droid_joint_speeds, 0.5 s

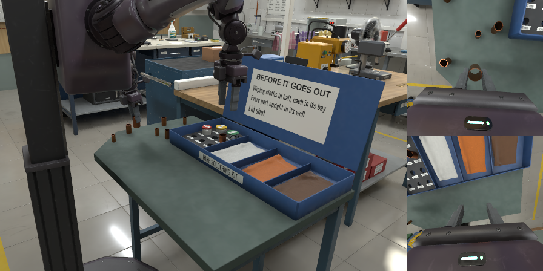R joints 127 48 -121 125 -74 18 163, 391 -193 282, -1 0 -100, 0 -100 0, 53. L joints 67 91 -107 140 -53 -37 134, 261 296 100, 18 3 -98, 13 -99 0, 29. Torso joints 790. Base. Camera -146 -984 562, 46 80 -37, 87 -49 3

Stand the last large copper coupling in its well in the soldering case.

[0.00, 0.00, 0.00, 0.01, 0.00, 0.00, 0.00, 0.52, 0.33, -0.61, 0.06, -0.25, -0.44, 0.21, 0.60, 0.75, 0.000, 0.000, 0.000, 0.000]
